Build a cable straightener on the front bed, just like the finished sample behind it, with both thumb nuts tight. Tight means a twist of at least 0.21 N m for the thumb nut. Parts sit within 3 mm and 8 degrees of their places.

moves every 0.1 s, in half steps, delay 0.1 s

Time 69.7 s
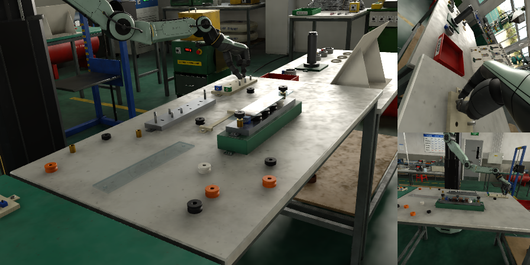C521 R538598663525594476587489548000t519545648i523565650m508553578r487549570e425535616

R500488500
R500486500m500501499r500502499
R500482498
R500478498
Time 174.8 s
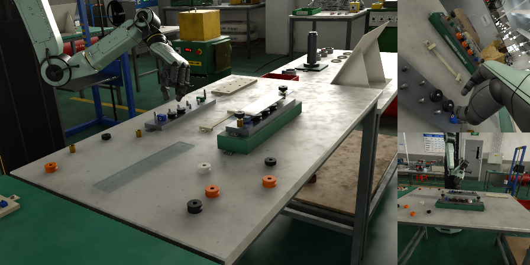C521 R472584550485594471579494439015t520532648i520580650m508552590r486548579e376564580

R440502430t499497501i499504501m500501501r500500501
R440502434498502498500m500500502
R444502436496504498500t500497501
R453516445t500499500i500501500
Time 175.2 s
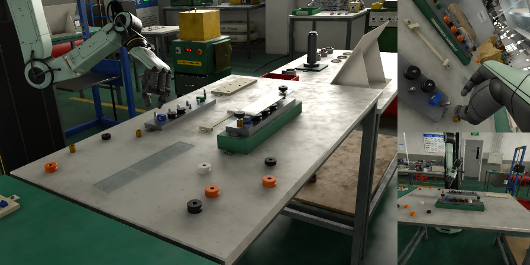C521 R459584535486595471578493438014t519533649i520580650m508553589r486548580e363565580

R465532458
R474538469
R483534478
R491526489
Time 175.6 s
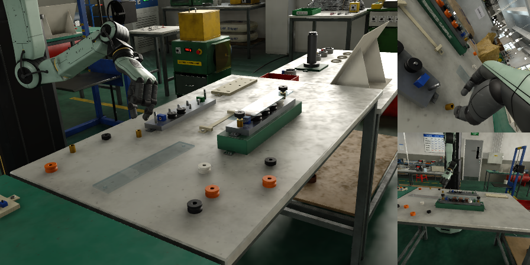C521 R451590524485594470577492437015t519532649i520580650m508553590r486549580e355564582

R498516498
R500508500
R500504500
hold
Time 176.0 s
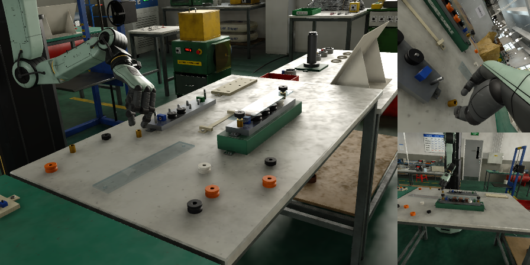C521 R450594523485594469577492437015t519532649i520580650m508553590r486549580e353564583

hold
R500508500
R500516500
R500518498
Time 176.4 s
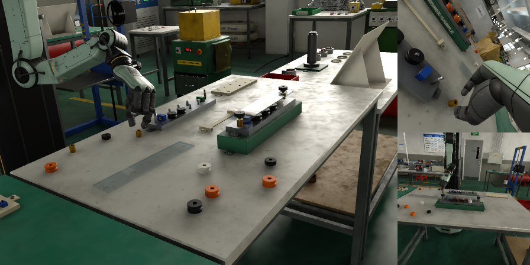C521 R450595523485594469577491437015t519532649i520580650m508553590r486549580e353564583

R500518498
R498518500
R498518500
hold
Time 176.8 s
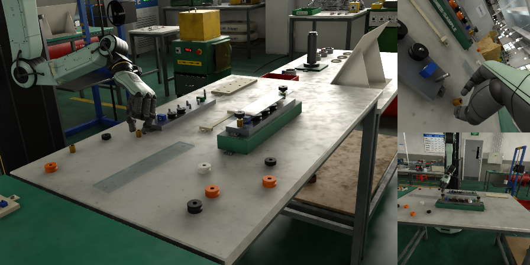C521 R449599523485594469577492437015t519532649i520580650m508553590r486549580e352564583

hold
R500500502
hold
R500500500t500502500i500499500
Rt500505500i500496500
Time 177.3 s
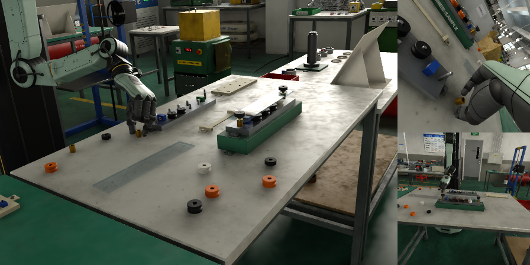C521 R449600523485594469577491437015t519532649i520580650m508553589r486549580e351564584

hold
Rt500504500i500496500
Rt500504500i501496500
Rt500504500i501496500
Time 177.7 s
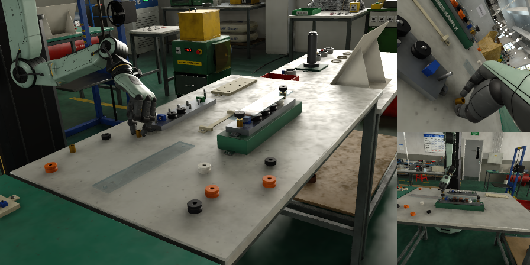C521 R449600523485594469577491437008t520537649i521576650m508552589r486549580e351564584

Rt500504500i501496500
Rt500504500i500496500
Rt500499500i500498500
Rt501506498i501494498m500500499r500500499
Rt501514495i502487495m500500496r500500496
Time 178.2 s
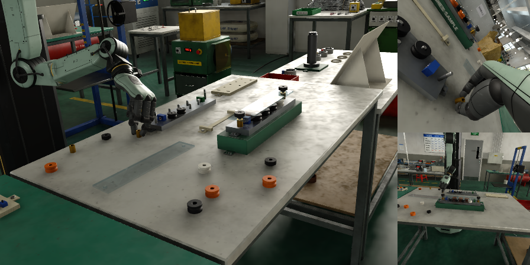C521 R449600523485594469577491437003t520540649i521573650m508552589r486549580e352564584

Rt502521493i503482493
Rm500500496r500500496
R500498500m500500496r500500497
R500490500t503518494m500500496r500500497
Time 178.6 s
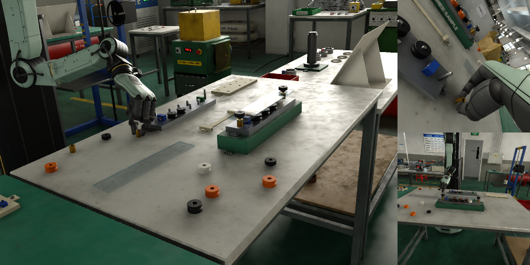C521 R449600523485594469577491437000t519542648i522571649m508553585r487549576e352564584

R500480500t504518494m500500496r500501497
R500474500
R500472500t505518494m500500496r500501497
R500472502
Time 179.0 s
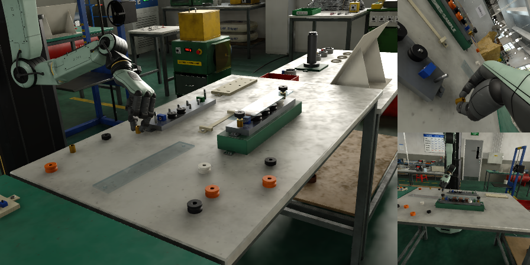C521 R449596523485594469577491437000t518542648i522570649m508553581r486549572e352564583

R500474502m500500497r500501497
R502486500m500501498
hold
Rm500501499r500501499
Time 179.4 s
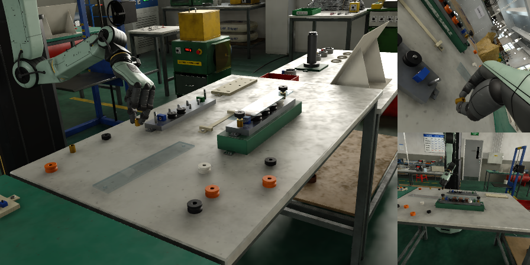C521 R450591523486594469577491437001t518542648i522570649m508553577r486551569e354564583

hold
R500496502
R505486506
R512474513
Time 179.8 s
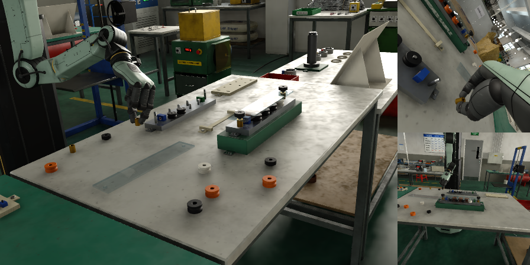C521 R450591523485594469577491437001t518542648i522570649m508554576r486551568e354564583

R516460520502500500500t506519494
R522454530502498500500
R531470543504496500500
R538488554506496499500
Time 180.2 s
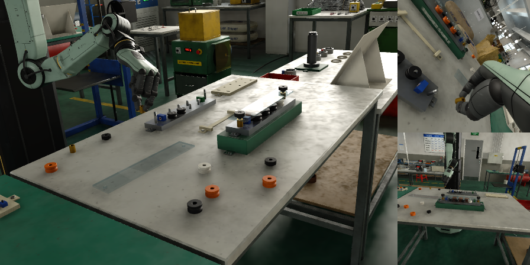C521 R454582529486594470578491438001t519542648i522571649m508554576r486551568e359565581

R534500550506498499500
R527508539504498500500
R514516520
R504518504
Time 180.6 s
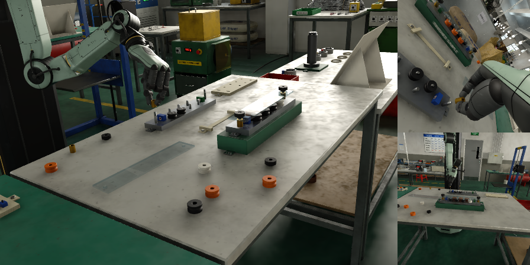C521 R461583539487595472579493439001t519542648i522571649m508554576r486551568e364565580

R498516498
R498510500
R500504500
hold
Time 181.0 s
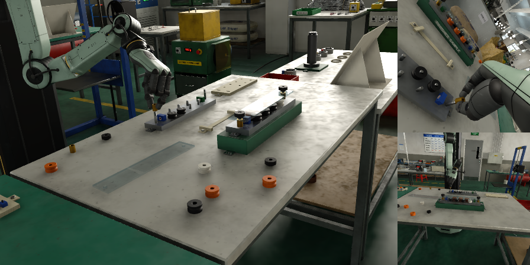C521 R461586539487595473579493439001t519542648i522571649m508554576r486551568e363565580

hold
R498502500
R496504500
hold
R498502500
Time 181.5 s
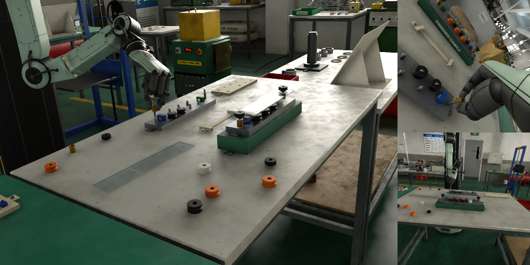C521 R461587539487595473579493439001t519542648i522571649m508554576r486551568e362565580

R500504500
R500504500
R500504500
R500504500
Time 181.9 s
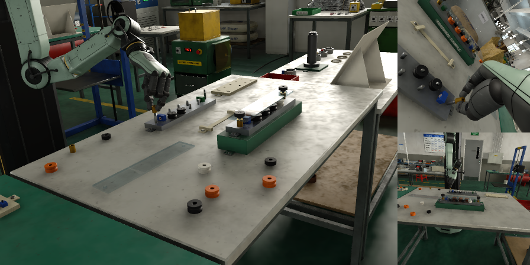C521 R461587539487595473579493439001t519542648i522571649m508554576r486551568e362565580

hold
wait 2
R500504500
R498506500
R498506500
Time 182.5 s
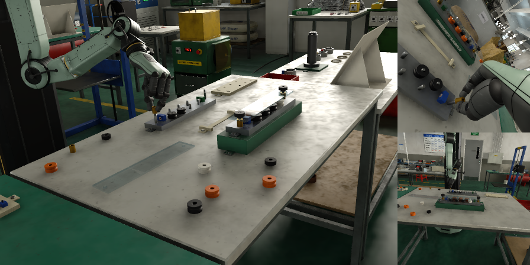C521 R461588539487595473579493439001t519542648i522571649m508554576r486551568e361565580

R500506500
hold
hold
hold
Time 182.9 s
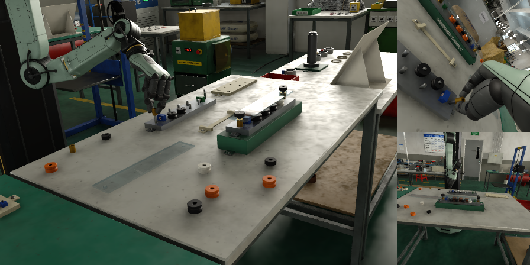C521 R460589539487595473579493439001t520542648i522571649m508554576r486551568e361565580

R500506500
R500510498
R500512498
R500512500
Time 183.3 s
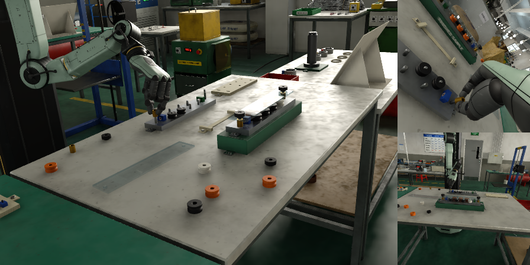C521 R460591539487595473579493439001t520542648i522571649m508554576r486551568e360565580

R500514500
R500514500
R500514500
R500514500
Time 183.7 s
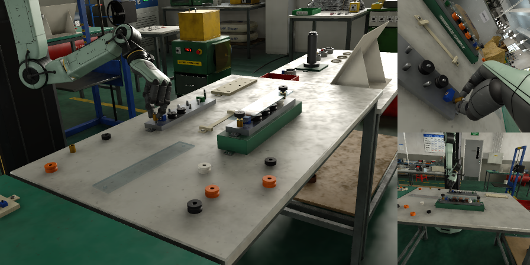C521 R461594539487595473579493439001t520542648i522571649m508554576r486551568e359565580

R498512500
R498510498
R498508498
hold
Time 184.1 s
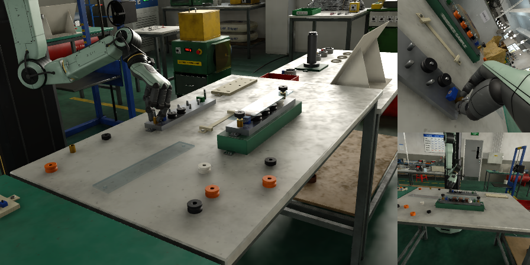C521 R460596539487595473579493439001t520542648i522571649m508554576r486551568e359565581

hold
R500500500t503509497i501492497
Rt500499500i500499500
R500498498i500501500
hold
R500498500t500500499i500501500
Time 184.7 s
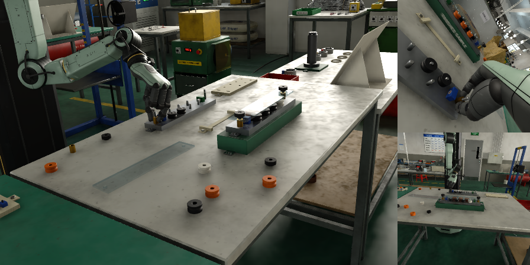C521 R460596539487595473579493439003t520541648i522572650m508554576r486551568e359565580

R498496500t500499500
R500490500t500495500i499505500m500500501r500500501
R500484500t500492500i499508500m500501504r500498505
R500476500t500494500i499506500m500499508r500499506
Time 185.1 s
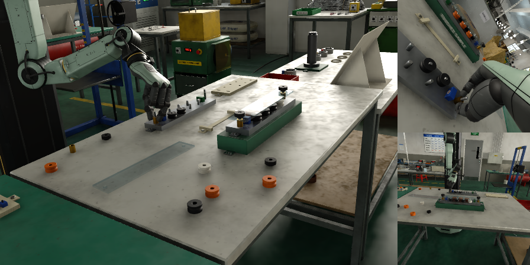C521 R460595539487595473579493439006t520539648i522574650m508554576r486551568e359565580

R500472500i499502500m500499505r500499506
R500474500m500499507r500499506
R502476500m500499506r500498505
R502484500m500498505r500499504
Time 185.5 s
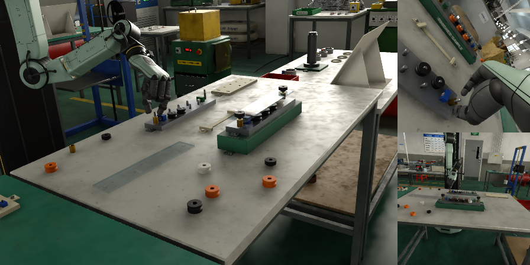C521 R460590539487595473579493439014t520533648i520580650m508553583r486550576e360565580

Rm499500503
hold
hold
R487494491500504500500t500499500i500501500
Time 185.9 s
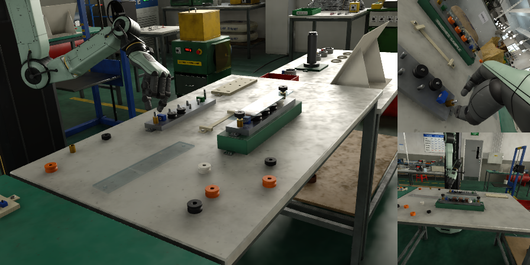C521 R460588539487595473579493439014t520533648i520579650m508552589r486549579e361565580

R474486481500510500500
R458484469500516500500
R447486460498522502500
R438492455498528502500
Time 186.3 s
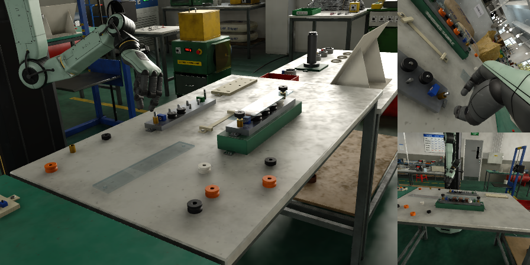C521 R453585534485595474573493432015t520532648i521580650m508552589r486549579e359565581

R436498455498530502500
R436500455498532502500
R434500453496534502500
R434500453496534502500
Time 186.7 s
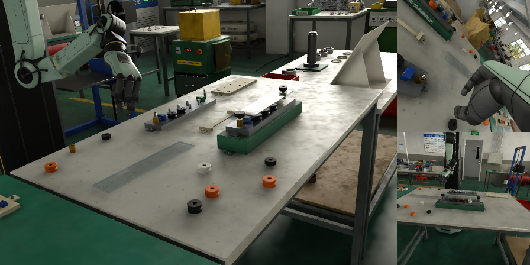C521 R439584524478595478555493417015t520532648i521580650m508552589r486549579e356565582

R436498453498532502500
R436496453498532502500
R438498453496534502500
R438500453496534502500
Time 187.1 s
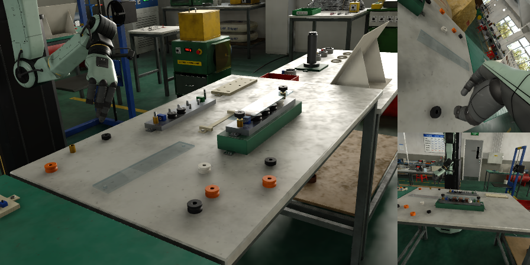C521 R424584513473595484532493406015t520532648i521580650m508552589r486549579e354564584

R438504453496532502500
R445516458498524502500
R454528465498518502500
R465536474498512502500
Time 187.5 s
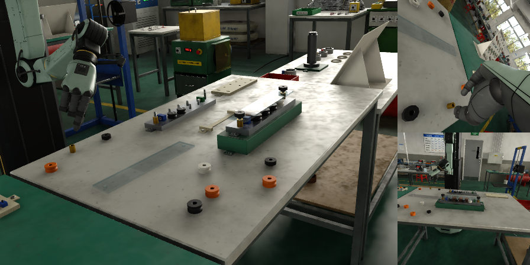C521 R411586504469595489512492401015t520532648i521580650m508552589r486549579e355564585

R476538483498508502500
R487530491
R498518498
R502508500498500500500
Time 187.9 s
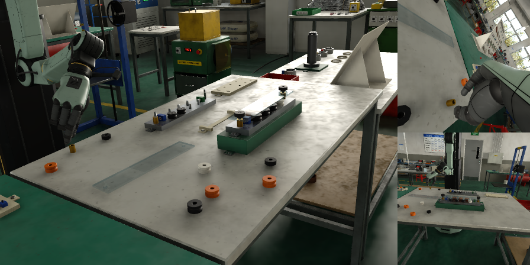C521 R406593501468594490506492401015t520532648i521580650m508552589r486549579e353564587

hold
hold
R500508500
R500516500
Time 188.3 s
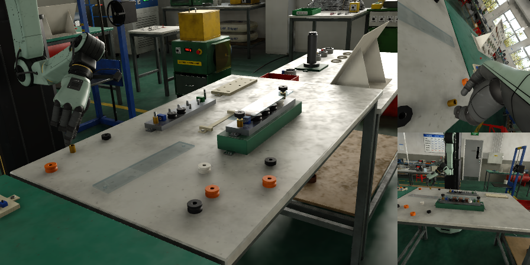C521 R406594500468594490506491401015t520532648i521580650m508552589r486549579e353564587

R502520502
R502520502
R500520500
R500518500
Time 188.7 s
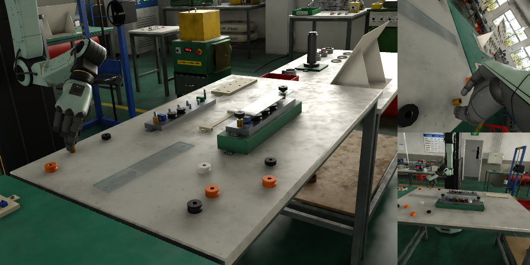C521 R406598501468594490506491401015t520532648i521580650m508552589r486549579e352564588

R500510500
hold
R500500500
hold
Rt500501500
Rt500504500i500496500
hold
Rt500504500
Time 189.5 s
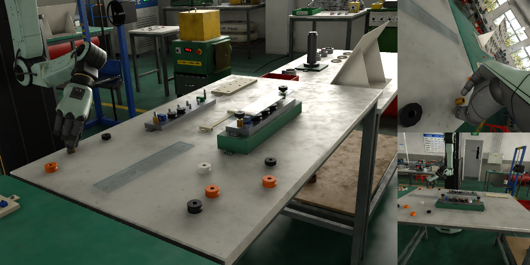C521 R407600501468594490506491401014t520533648i521580650m508552589r486549579e352564588

Rt500503500i500496500
Rt500503500i500496500
Ri500496500
Rt500503500i501496500
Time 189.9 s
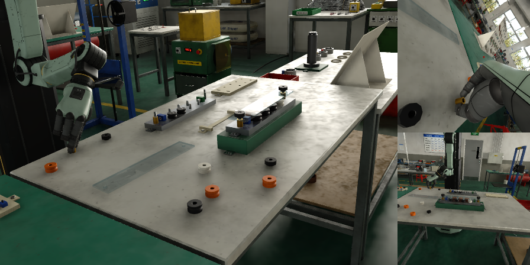C521 R407600501468594490506491401006t520538648i521574650m508552589r486549579e352564588

Rt500503500i501496500
Rt499503500i500496500
Rt499500500i500499500
Rt501507498i501493497m500500499r500500499
Rt502514495i503486494m501500496r500500496
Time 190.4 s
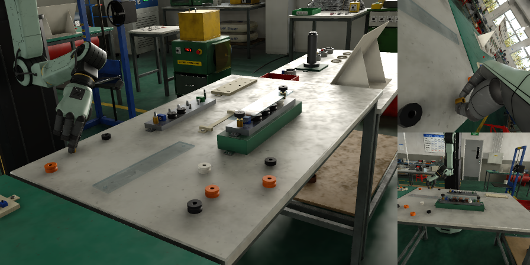C521 R407600501468594490506491401003t519539649i521571650m507552589r486549579e352564588

Rt502519493i503482493
Rm500500496r500500496
R500498500m500500496r500500497
R500488500t502517495m500500496r500500497
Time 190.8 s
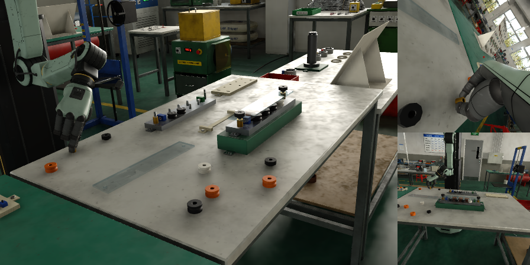C521 R407600501468594490506491401000t520542648i522570649m508553585r486549575e352564588

R502478500m500500496r500501497
R502474500
R500474500m500500496r500501497
R500474500
